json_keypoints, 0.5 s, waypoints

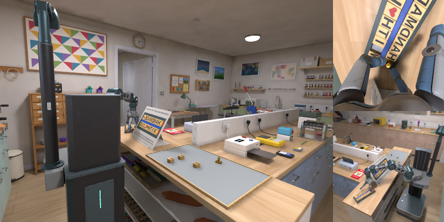R 502 -490 57, 0 0 -100, -67 -75 0, 24, tips 0 -21 157, 124 0 138, 0 22 157, -124 0 138. Base. Camera -937 173 417, 80 -59 -13, -59 -81 3
{"arm": {"points": [502.2, -490.0, 177.1, 516.9, -474.0, 57.0, 487.6, -506.8, 57.2], "thumb": [0.0, -21.5, 157.1], "index": [124.1, 0.0, 138.1], "middle": [0.0, 21.5, 157.3], "ring": [-123.7, 0.0, 138.3]}, "base": [0.0, 0.0, 0.000]}

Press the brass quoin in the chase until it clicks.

{"arm": {"points": [502.4, -490.2, 181.1, 512.2, -479.4, 61.1, 492.4, -501.6, 61.1], "thumb": [0.0, -11.5, 157.1], "index": [123.5, 0.0, 138.5], "middle": [0.0, 15.7, 157.3], "ring": [-123.0, 0.0, 138.7]}}
